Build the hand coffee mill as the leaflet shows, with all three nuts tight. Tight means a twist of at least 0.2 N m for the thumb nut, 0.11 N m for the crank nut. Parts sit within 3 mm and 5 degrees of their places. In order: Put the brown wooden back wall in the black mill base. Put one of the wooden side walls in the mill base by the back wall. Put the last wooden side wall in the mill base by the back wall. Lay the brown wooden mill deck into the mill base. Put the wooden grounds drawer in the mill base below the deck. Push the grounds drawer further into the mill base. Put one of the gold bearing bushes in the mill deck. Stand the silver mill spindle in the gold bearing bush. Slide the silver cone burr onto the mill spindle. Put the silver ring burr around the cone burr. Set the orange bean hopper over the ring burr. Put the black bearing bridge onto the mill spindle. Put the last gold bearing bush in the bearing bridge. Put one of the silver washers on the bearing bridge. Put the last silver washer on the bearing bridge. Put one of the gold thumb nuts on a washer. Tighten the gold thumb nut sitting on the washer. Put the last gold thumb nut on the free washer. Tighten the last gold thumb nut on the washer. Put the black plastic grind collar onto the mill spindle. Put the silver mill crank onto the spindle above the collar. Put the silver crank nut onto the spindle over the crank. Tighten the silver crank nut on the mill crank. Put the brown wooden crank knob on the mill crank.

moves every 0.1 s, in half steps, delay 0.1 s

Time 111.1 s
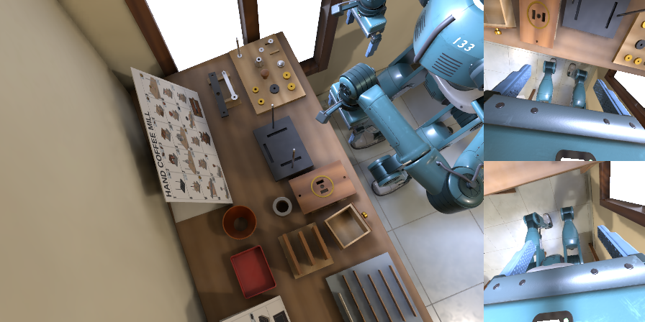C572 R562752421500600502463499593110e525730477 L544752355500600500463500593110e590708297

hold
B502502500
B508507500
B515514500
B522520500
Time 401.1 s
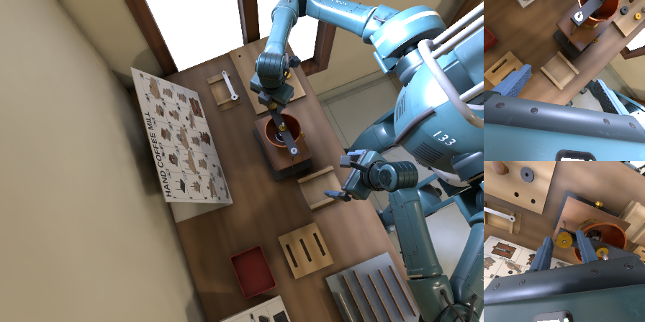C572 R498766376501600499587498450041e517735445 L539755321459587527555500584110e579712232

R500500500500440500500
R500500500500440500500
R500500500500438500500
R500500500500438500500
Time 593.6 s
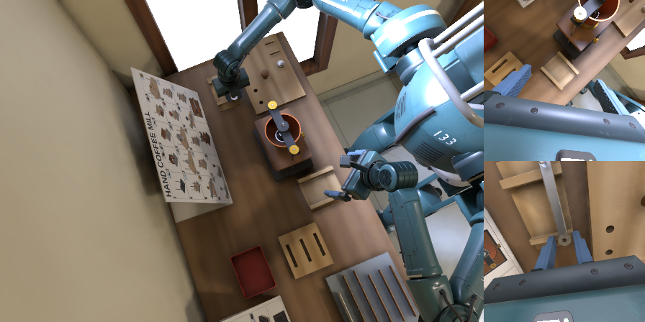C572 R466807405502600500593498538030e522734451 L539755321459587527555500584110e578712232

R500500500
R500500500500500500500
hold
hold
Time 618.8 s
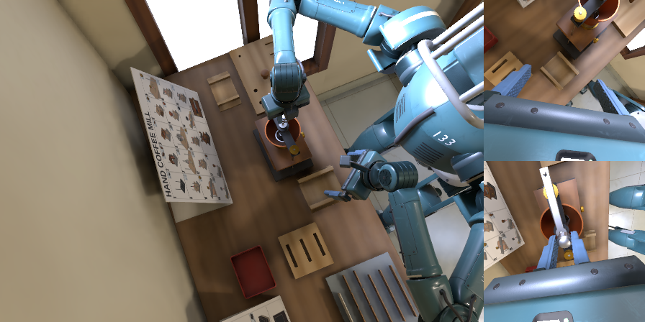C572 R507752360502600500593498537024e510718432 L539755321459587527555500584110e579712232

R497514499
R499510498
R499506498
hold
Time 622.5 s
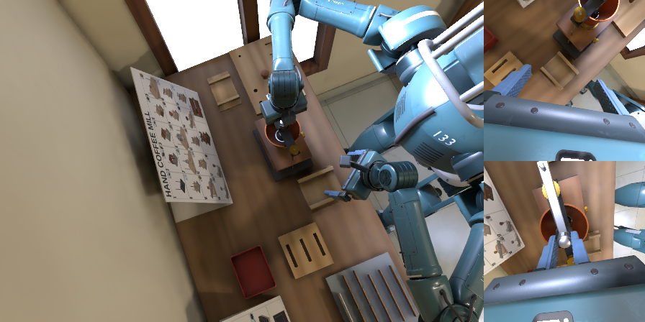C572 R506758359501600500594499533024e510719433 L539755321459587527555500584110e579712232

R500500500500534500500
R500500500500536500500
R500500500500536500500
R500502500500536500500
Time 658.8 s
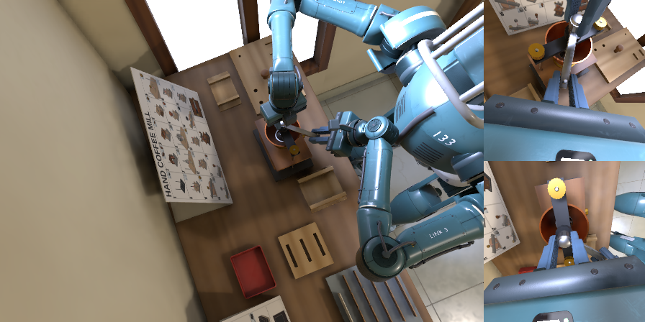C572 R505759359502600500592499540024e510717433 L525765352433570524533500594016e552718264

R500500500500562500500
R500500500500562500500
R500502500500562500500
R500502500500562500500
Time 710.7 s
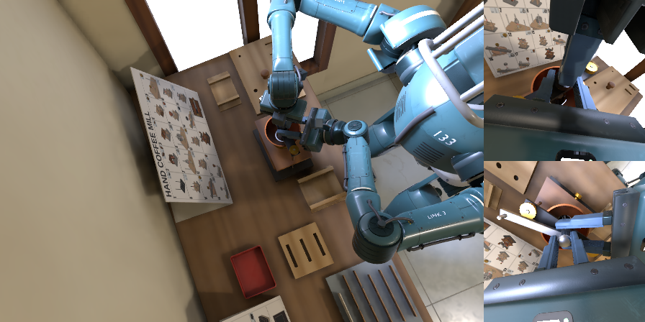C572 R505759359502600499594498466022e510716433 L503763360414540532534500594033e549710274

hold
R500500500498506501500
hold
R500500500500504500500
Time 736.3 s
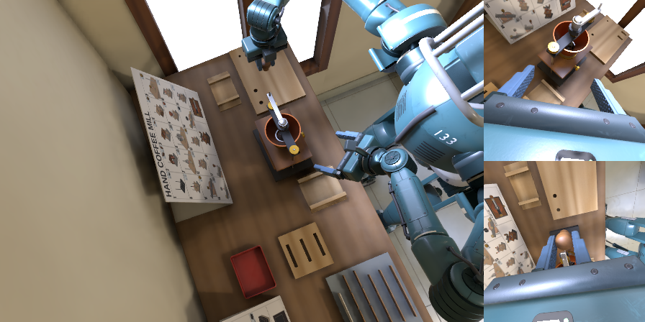C572 R495750399502600500593499537027e531720460 L533755337440568541557500582100e575683247

R506488441
R504496454
R502504467
R502510476
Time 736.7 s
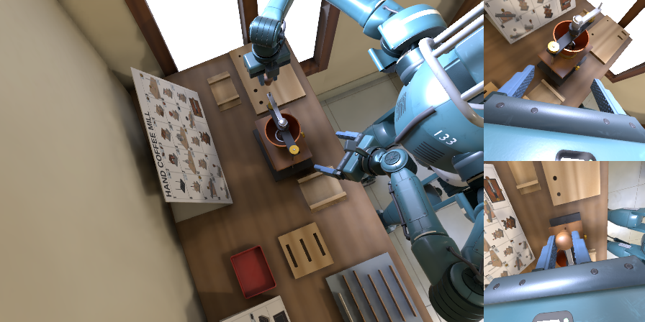C572 R496748387501600500593499537027e522719452 L533755337440568541557500582100e575683247

R502514480
R501512486
R500508493
hold
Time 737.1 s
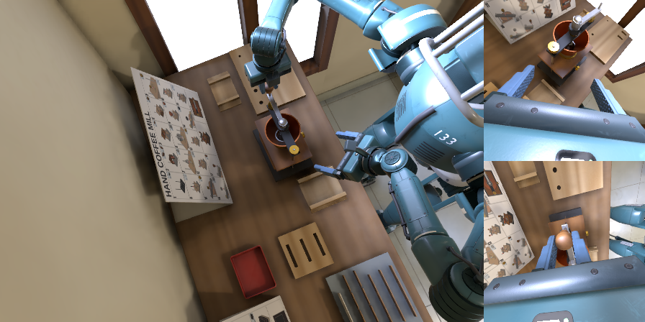C572 R496751382501600500593499537027e520720450 L533755337440568541557500582100e575683247

R502500499
hold
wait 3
R500502500
hold
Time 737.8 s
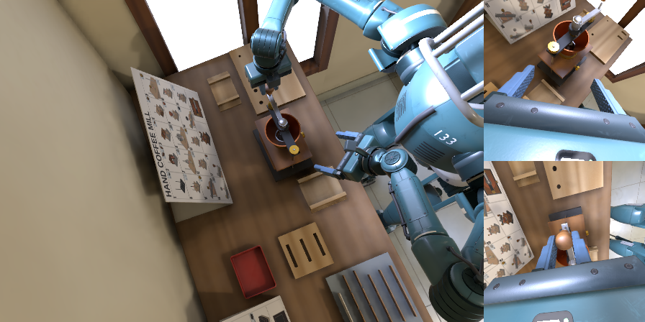C572 R497751382501600500593499537027e520720449 L533755337440568541557500582100e575683247

R500504500
R501506502
hold
R502504503
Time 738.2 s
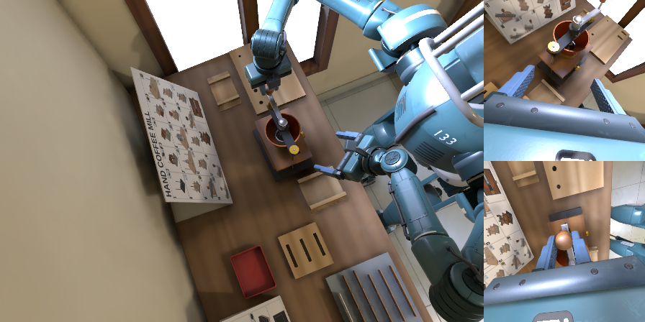C572 R497752382502600500593499537027e520720450 L533755337440568541557500582100e575683247

R502504503
hold
R498502501
hold
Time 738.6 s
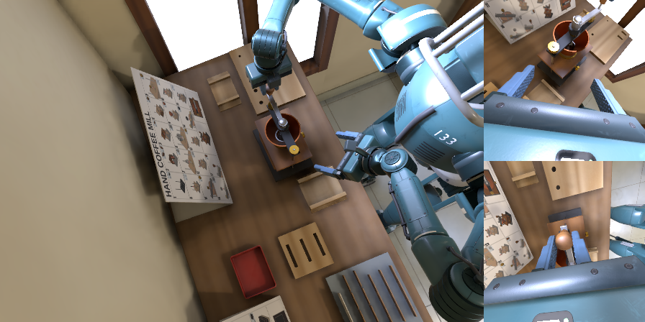C572 R497753383502600500593499537027e521721450 L533755337440568541557500582100e575683247

R500500500
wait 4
R502500499
R502502499
hold
R500504500
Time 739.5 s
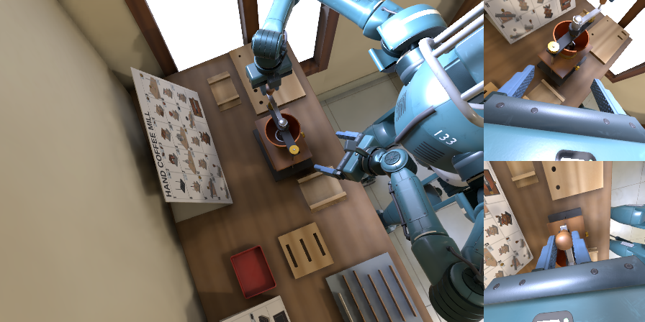C572 R497753383501600500593499537027e521721450 L533755337440568541557500582100e575683247

hold
R499502498
R499502498
R500504500
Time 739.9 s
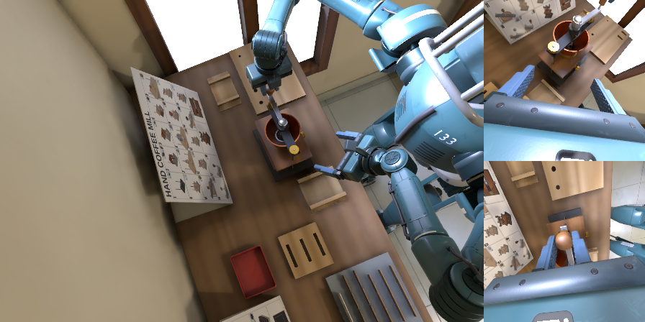C572 R497753383501600500593499537027e521721450 L533755337440568541557500582100e575683247

R500506500
R500506500
R500508500
R500508500
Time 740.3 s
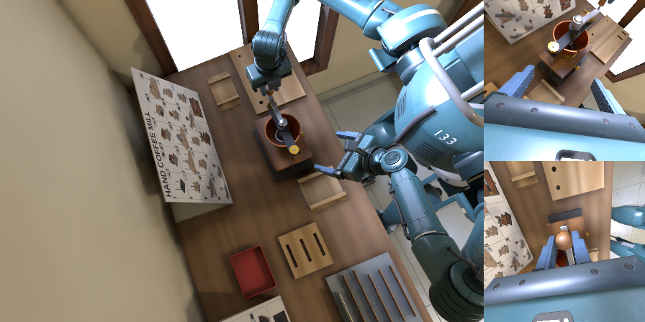C572 R497754383501600500593499537027e521721450 L533755337440568541557500582100e575683247

R500496500
hold
hold
hold
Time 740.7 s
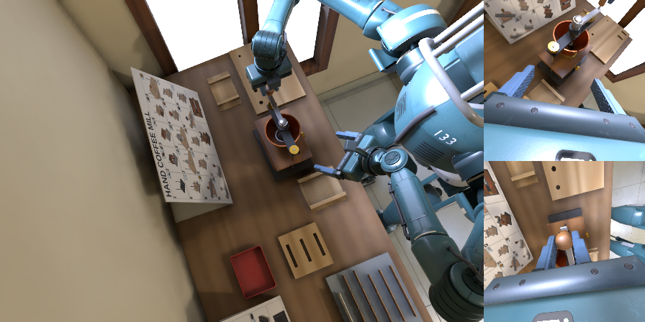C572 R497754383502600500593499537027e521721451 L533755337440568541557500582100e575683247

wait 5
R502502499
hold
R500504500
R500504500
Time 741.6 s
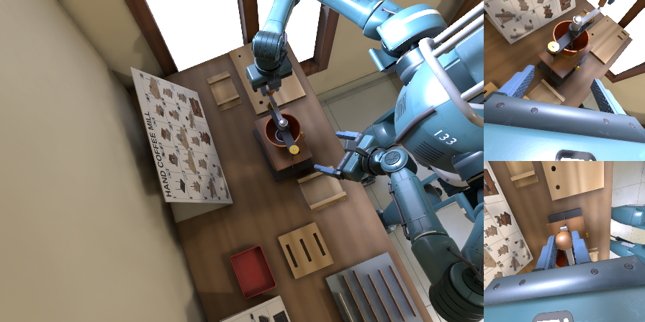C572 R497754383501600500593499537027e521721450 L533755337440568541557500582100e575683247

R500504500
R500504500
R501504502
R501504502
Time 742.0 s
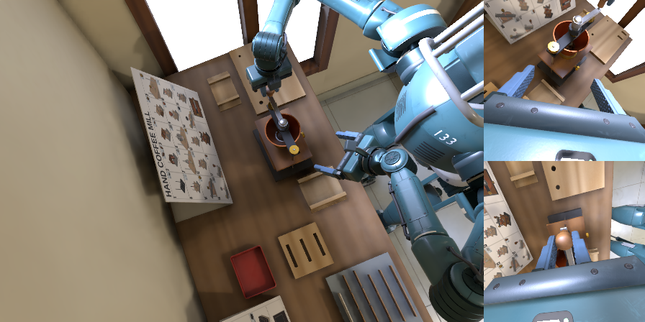C572 R497755383501600500593499537027e521721451 L533755337440568541557500582100e575683247

R500504500
R499504498
R499504498
R500504500
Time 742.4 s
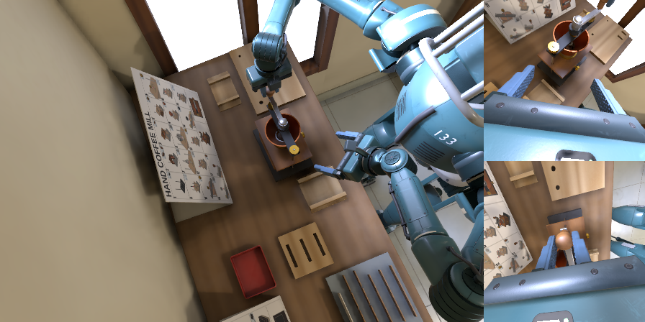C572 R497756383502600500593499537027e521722451 L533755337440568541557500582100e575683247

R500504500
R500504500
hold
R500502500
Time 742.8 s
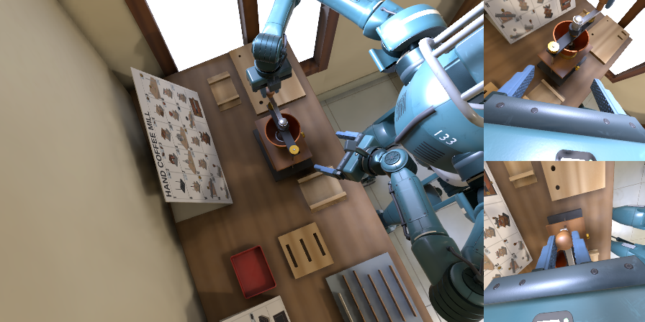C572 R497757383502600500593499537027e521722451 L533755337440568541557500582100e575683247

R500504500
hold
R500504500
R499504498
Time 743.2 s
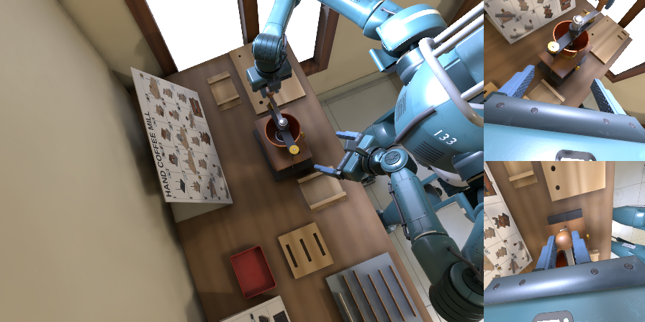C572 R497757383501600500593499537027e521722451 L533755337440568541557500582100e575683247

hold
hold
hold
hold
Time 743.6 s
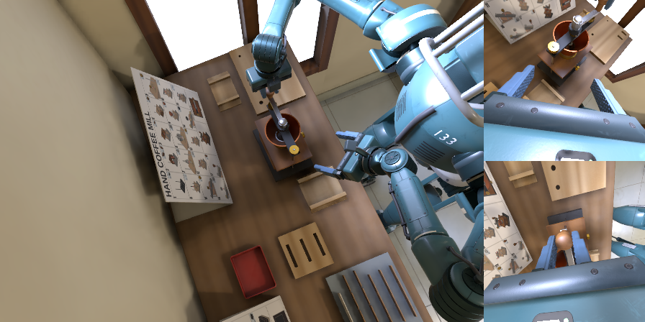C572 R497757383502600499593499537027e521722451 L533755337440568541557500582100e575683247

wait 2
R500500500
R499498498
hold
R499498498
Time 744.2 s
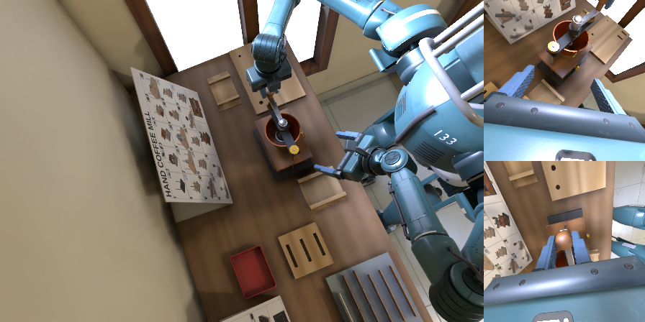C572 R497757383502600500593499537027e521722451 L533755337440568541557500582100e575683247

R499498498
R498498497
R498498497
R499496498
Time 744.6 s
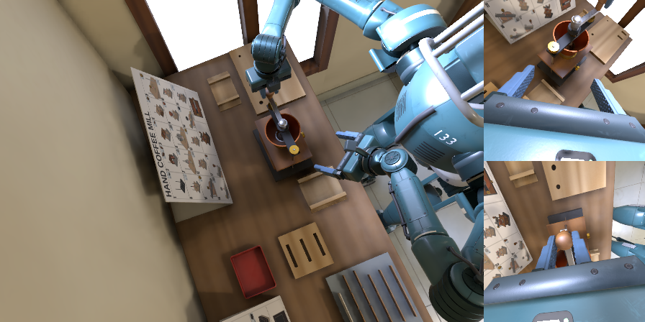C572 R497757382502600500593499537027e521722450 L533755337440568541557500582100e575683247

hold
R498496501
R497496499
hold
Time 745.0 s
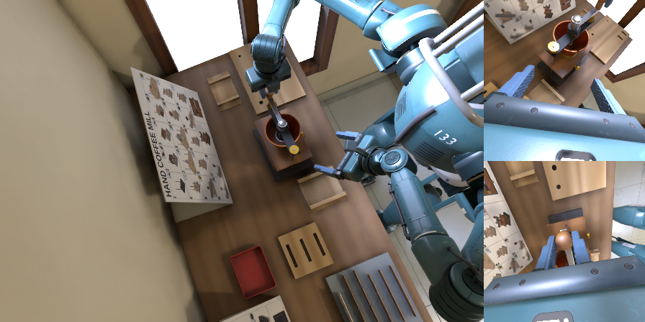C572 R496756382502600500593499537027e520722450 L533755337440568541557500582100e575683247

R500496500
hold
hold
R500498500
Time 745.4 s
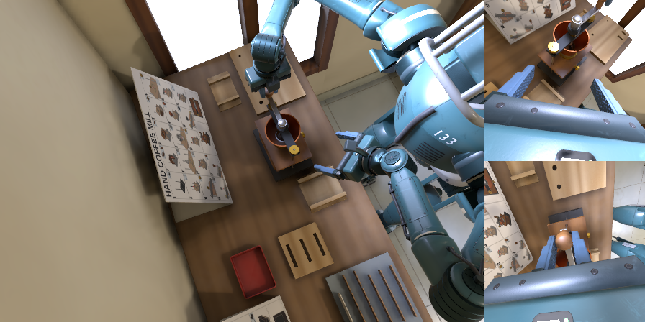C572 R496756382501600500593499537027e520722450 L533755337440568541557500582100e575683247

hold
R500498500
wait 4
R503500501
R503502501
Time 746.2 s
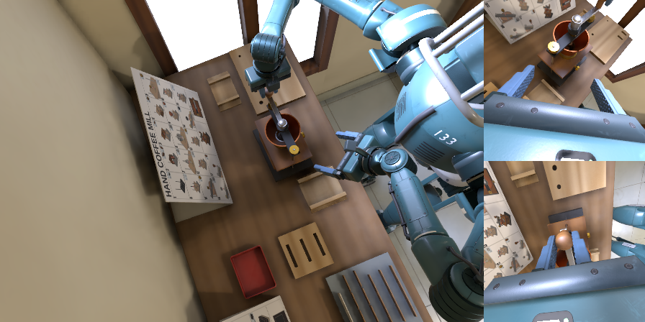C572 R496756382501600500593499537027e520722450 L533755337440568541557500582100e575683247

R500504500
hold
R498504501
hold
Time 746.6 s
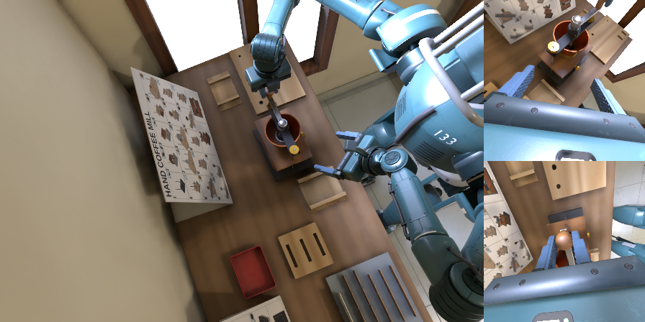C572 R496756382502600499593499537027e521722450 L533755337440568541557500582100e575683247

R500504500
hold
R499502498
R499500498500500500515
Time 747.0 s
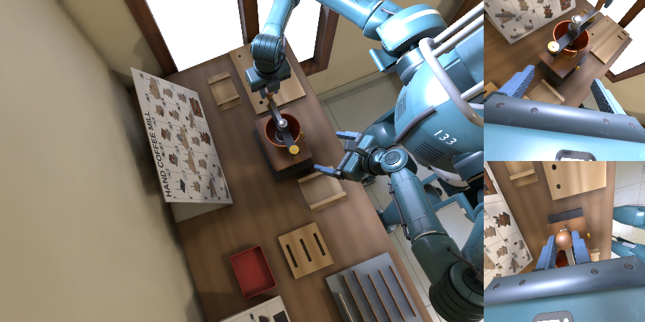C572 R496757382502600499593499537027e521722450 L533755337440568541557500582100e575683247

R500500500500500500513
hold
R500500500
hold
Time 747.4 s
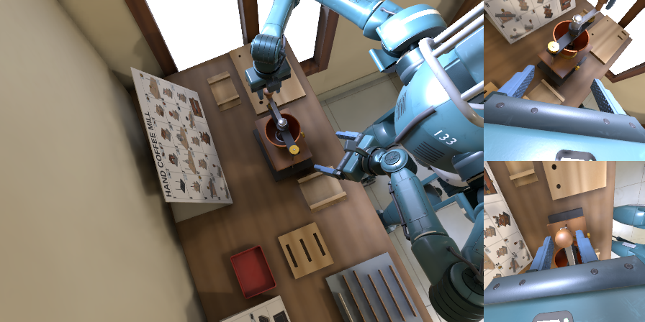C572 R496757382502600499593499537040e521722450 L533755337440568541557500582100e575683247

hold
R498496501
R498492501500500500503
R500484500
R501478502
R501474502
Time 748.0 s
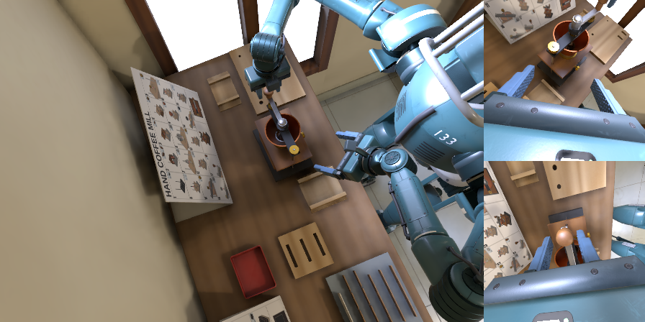C572 R496755382502600499593499537043e520722450 L533755337440568541557500582100e575683247

R498472501500500500505
R499472503e499482498
R503472505500500500505e504476502
R506474515e509480508
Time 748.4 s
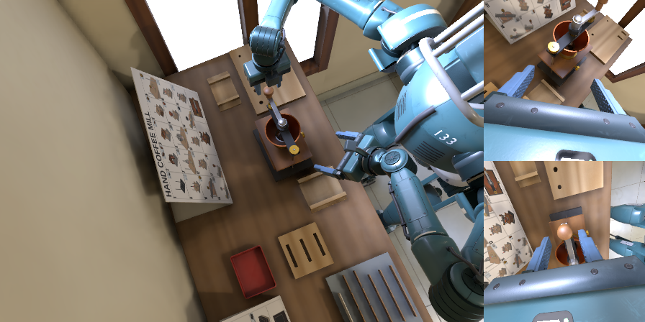C572 R496749383502600499593499537048e520719449 L533755337440568541557500582100e575683247

R510476526502500499505e513490515
R514474533
R516476537500500500505
R516478539
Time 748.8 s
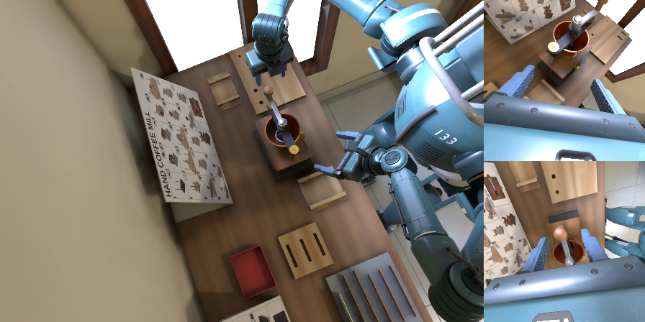C572 R498743387502600500593498537058e523716453 L533754337440568541557500582100e575683247

R514476540500500500505
R512476537
R510478533
R509484525e521490516
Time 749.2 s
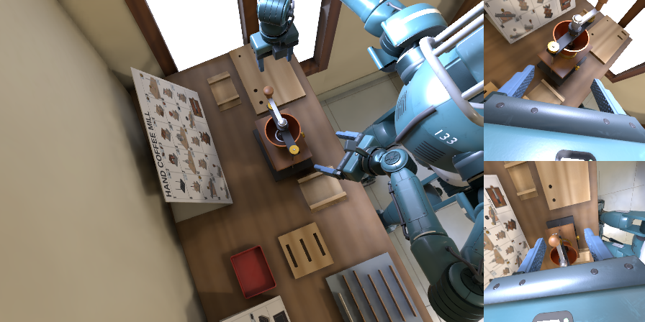C572 R501738396501600500593499537068e528716458 L533755337440568541557500582100e575683247

R509490516
R505494509
R501500502500500500505
R500502500
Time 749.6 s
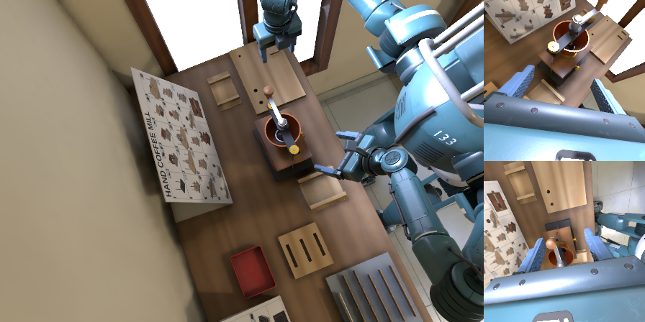C572 R503735400501600500593499537068e531714461 L533755337440568541557500582100e576683247

hold
R500500500500500500497
hold
hold
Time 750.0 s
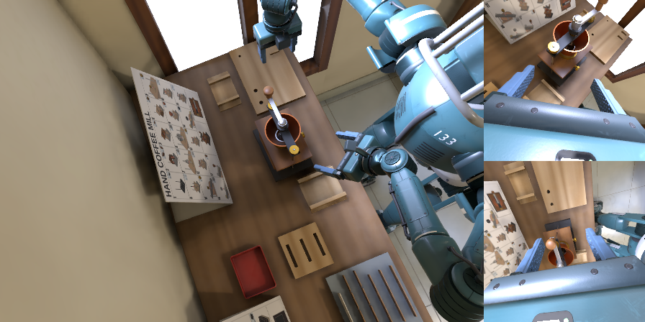C572 R503736400501600499593499537070e532714461 L533755337440568541557500582100e576683247

hold
hold
hold
hold
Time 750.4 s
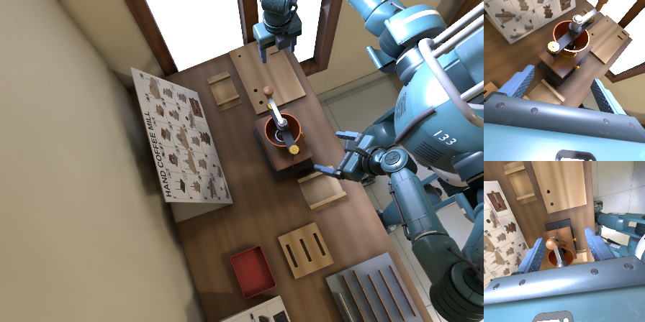C572 R503736400501600499593499537070e532714461 L533755337440568541557500582100e576683247

hold
hold
hold
